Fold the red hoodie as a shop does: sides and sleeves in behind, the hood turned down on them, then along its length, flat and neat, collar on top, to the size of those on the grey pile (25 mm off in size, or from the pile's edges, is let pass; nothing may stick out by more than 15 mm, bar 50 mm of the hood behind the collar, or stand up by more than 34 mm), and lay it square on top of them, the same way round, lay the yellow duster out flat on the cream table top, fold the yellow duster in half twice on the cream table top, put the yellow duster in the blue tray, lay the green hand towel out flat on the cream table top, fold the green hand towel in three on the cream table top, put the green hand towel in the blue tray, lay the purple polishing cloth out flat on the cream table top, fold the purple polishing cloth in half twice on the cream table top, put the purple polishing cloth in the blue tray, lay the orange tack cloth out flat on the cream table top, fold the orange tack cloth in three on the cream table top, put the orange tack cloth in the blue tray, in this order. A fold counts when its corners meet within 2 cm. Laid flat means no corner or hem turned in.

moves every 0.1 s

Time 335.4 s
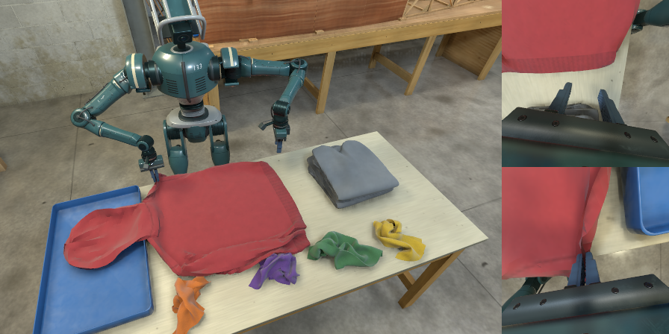C544 R383779509506598483406500467004e310703535 L534735522500600500492500600050e558672593

R487500506501504500500 B500500520
R488500506501504500500 B500500519
R489500505500504500500 B500500518
R490500505500503500500 B500500517
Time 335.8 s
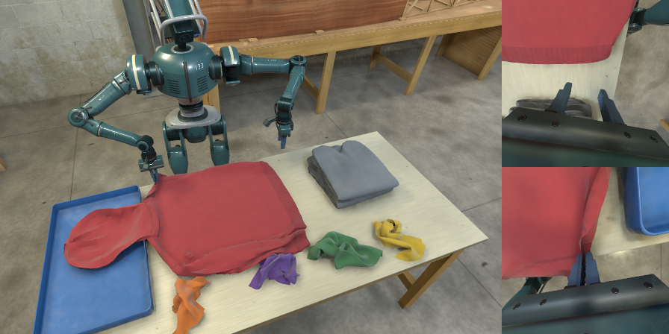C544 R383779509506598484406500467004e311700532 L538734528500600500487500599050e558671601

R490500505500503500500 B500500516
R491500505500503500500 B500500515
R491500504500503500500 B500500514
R492500504501503500500 B500500512
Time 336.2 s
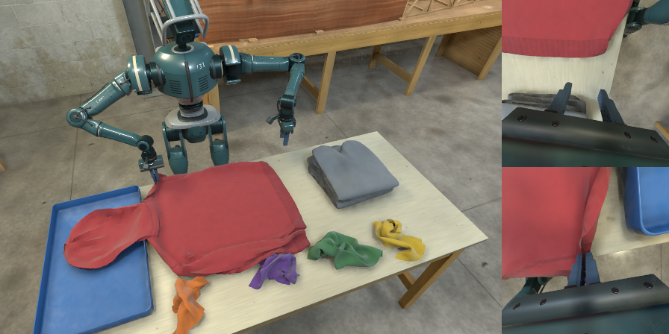C544 R383779509506598483406500467004e311698529 L542734534500600500481500598050e558671608

R493500503501502500500 B500500511
R495500503500502500500 B500500509
R495500503 B500500508
R495500502500501500500 B500500507
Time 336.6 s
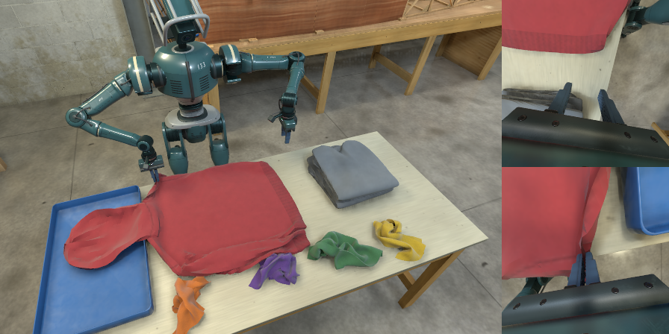C544 R383779509506598484406500467004e311696527 L543734538500600500478500598050e558671612

R496500502500501500500 B500500506
B500500504
R499500501
hold
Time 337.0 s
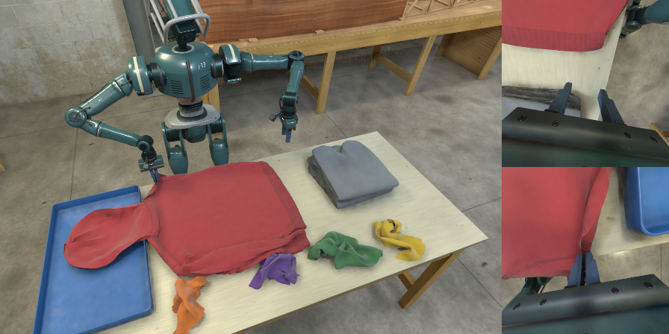C544 R383779509506598483406500466004e311696526 L544734540500600500477500597050e557671614

hold
hold
L487512501500499500505
L474525503500498500500
L469529503500498500500
